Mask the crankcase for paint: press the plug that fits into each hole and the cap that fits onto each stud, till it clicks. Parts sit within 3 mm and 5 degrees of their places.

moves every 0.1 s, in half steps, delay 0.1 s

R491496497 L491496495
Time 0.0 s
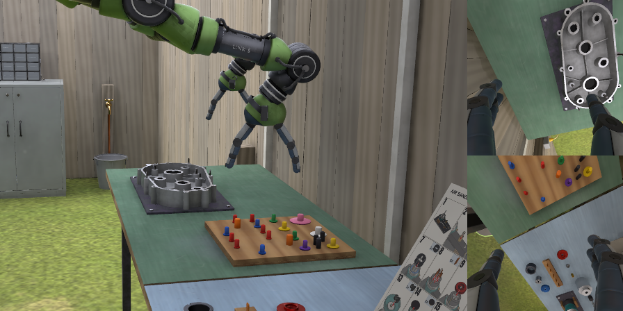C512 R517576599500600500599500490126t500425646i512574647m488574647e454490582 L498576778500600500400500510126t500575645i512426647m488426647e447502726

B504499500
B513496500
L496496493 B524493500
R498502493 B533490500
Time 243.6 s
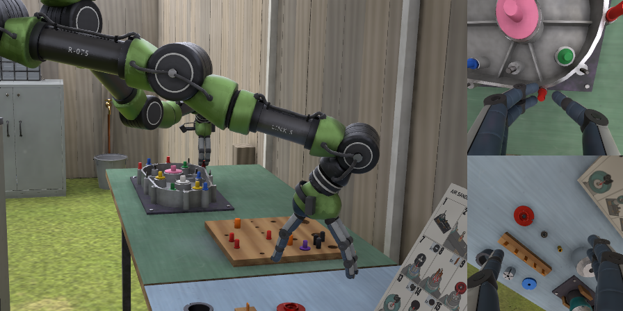C512 R539609536500600499590500457126t500425646i512574647m488574647e475522541 L474621812501600493481507598021t500519645i512482646m488481646e431567725

L499476499
L499470499
L501464493
L505462486500502500500
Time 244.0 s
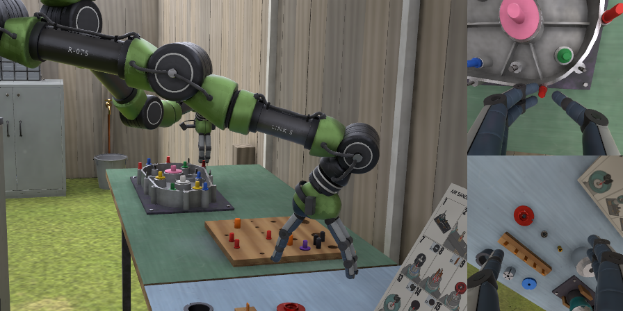C512 R539609536500600499590500457126t500425646i512574647m488574647e475522541 L474618812501600493481507598021t500519645i512482646m488482646e431566725

L510468466500506500500
L517478444500512500500
L520486426500516500500
L524490413499518501500
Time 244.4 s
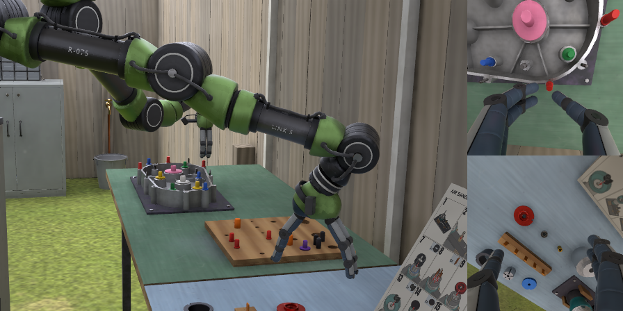C512 R539609536500600499590500457126t500425646i512574647m488574647e475522541 L476614808501600493484507598021t500519645i512482646m488482646e431569723

L529492399499520501500
L533494386499524501500
L536496377500526500500
L536496372499526499500
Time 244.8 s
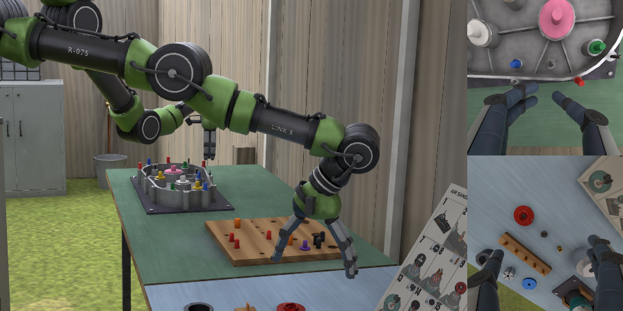C512 R539609536500600499590500457126t500425646i512574647m488574647e475522541 L481612793499600493495507600021t500519645i512482646m488482646e431576713

L536496369499526499500
L537498364497528500500t500501500i500499500m500499500
L538498363499528501500
L540498364499528501500
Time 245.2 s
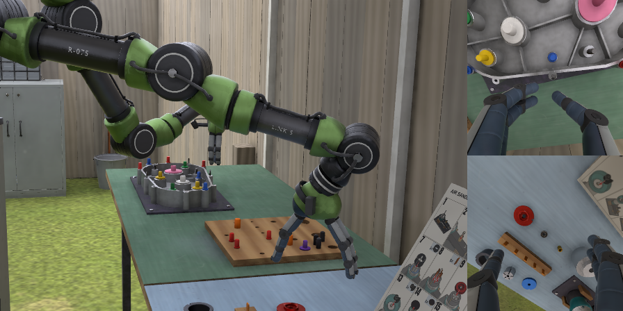C512 R539609536500600499590500457126t500425646i512574647m488574647e475522541 L487612772499600494510507599021t500519646i512482646m488482646e428584700

L540496367497528500500
L537496370497528500500
L537496370497528500500
L536498372499526499500
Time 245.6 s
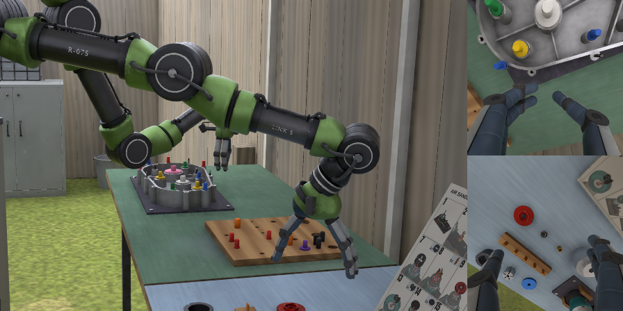C512 R539609536500600499590500457126t500425646i512574647m488574647e475522542 L494612750497600493525507596022t500520646i512481646m488481646e427588690

L537500370499526499500
L537500370499526499500
L538498369499528501500
L538496369499528501500
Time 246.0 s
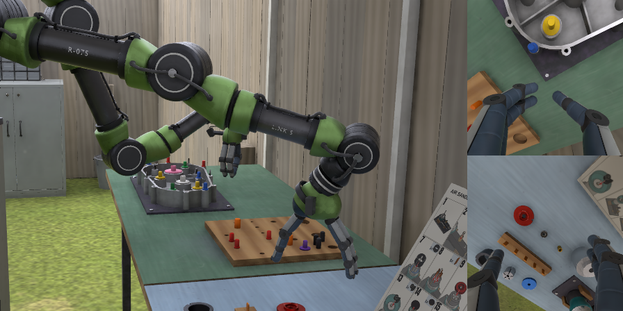C512 R539609536500600499590500457126t500425646i512574647m488574647e475522542 L500612729496600494540507592022t500520646i512481646m488481646e425591681

L537496367499528501500
L537500367499528499500
L537500367499528499500
L538500369499528499500
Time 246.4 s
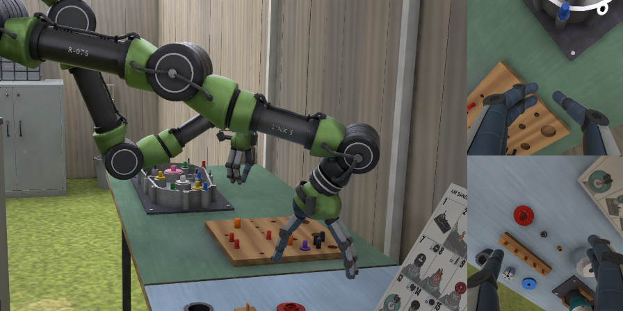C512 R539609536500600499590500457126t500425646i512574647m488574647e475522542 L507612708494600495554508584022t500520646i512481646m488481646e425592675

L540502370497526500500
L541504371497526500500
L540508373497526500500
L537510373499528499500
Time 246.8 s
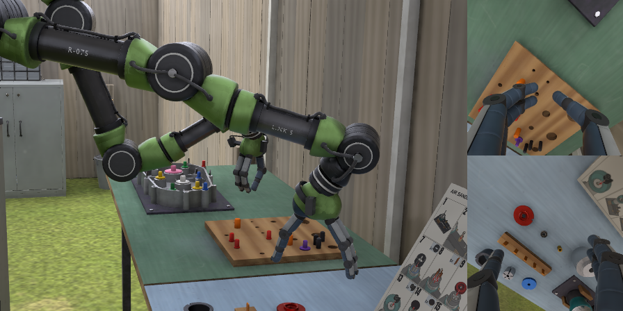C512 R539609536500600499590500457126t500425646i512574647m488574647e475522542 L514612687494600495566508575022t500520646i512481646m488481646e427591669

L536512377499526499500
L536514383499526499500
L535520396500522500500
L531526408500520500500
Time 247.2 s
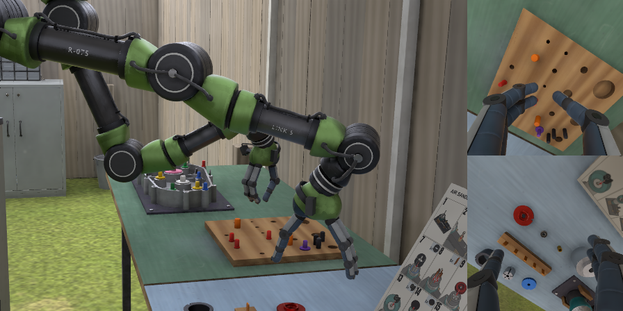C512 R539609536500600499590500457126t500425646i512574647m488574647e475522541 L520614666493600496576508564022t500520646i512481646m488481646e430590663

L523536431499514499500
L514546450499510499500
L506550473
L502548486
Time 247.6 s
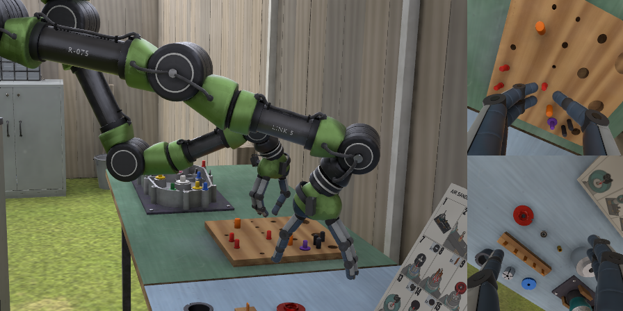C512 R539609536500600500590500457126t500425646i512574647m488574647e475522541 L525620654492600497582508557022t500520646i512481646m488481646e433589659

L500540497
L497536500
L497530500
L497524500
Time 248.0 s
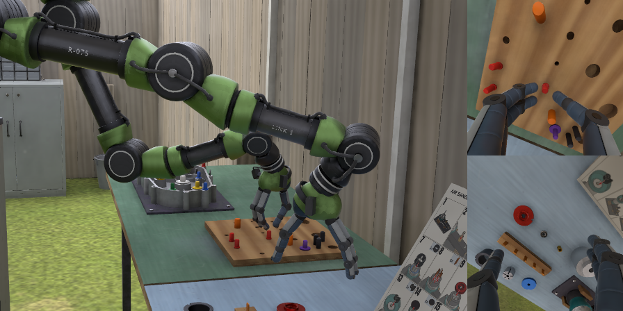C512 R539609536500600500590500457126t500425646i512574647m488574647e475522541 L525627652493600497583508556022t500520646i512481646m488481646e432589659

L497518500
L499514501
L499510501
hold
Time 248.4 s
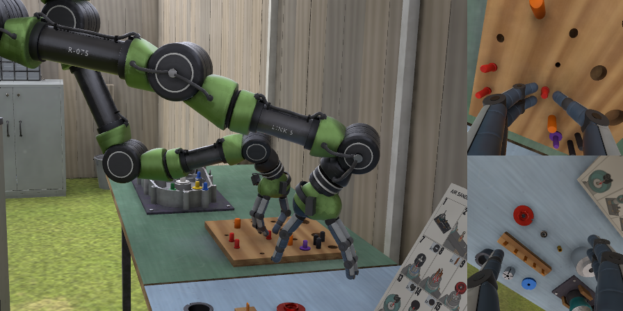C512 R539609536500600500590500457126t500425646i512574647m488574647e475522541 L525631652493600496583508556022t500520646i512481646m488481646e431590659

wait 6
L499500501
hold
L500500503
hold
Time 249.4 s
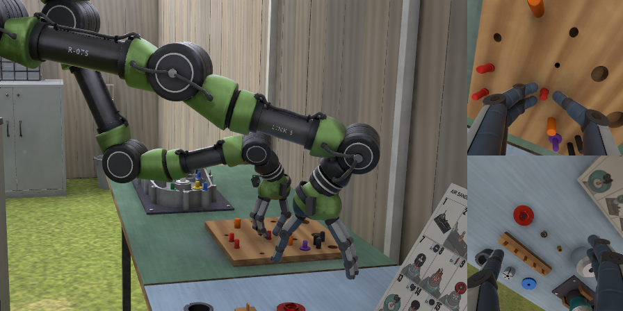C512 R539609536500600500590500457126t500425646i512574647m488574647e475522541 L525632652493600496583508556022t500520646i512481646m488481646e431590659

hold
hold
Lt500496500i500503500m500503500
Lt500495500i500504500m500504500
Lt500495500i500504500
